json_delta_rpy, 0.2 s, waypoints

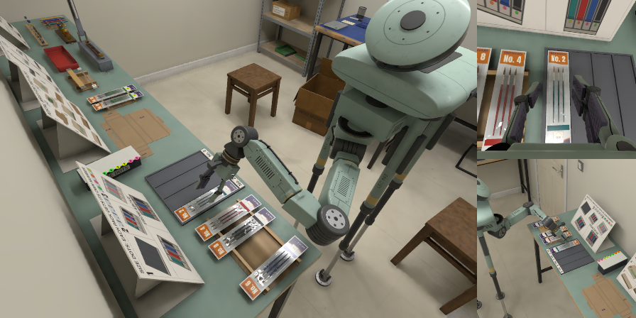R 713 -199 76, 54 -9 -83, 4 -99 13, 57. Base. Camera 1041 337 851, -47 -54 -70, -79 61 6

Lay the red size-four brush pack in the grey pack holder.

{"arm": {"position": {"x": -7.4, "y": 38.9, "z": 10.0}, "rotation": {"roll": 0.1, "pitch": 0.2, "yaw": -0.5}, "grip": 0.51}, "base": {"forward": 0.0, "left": -0.1, "turn_left": 0.0}}
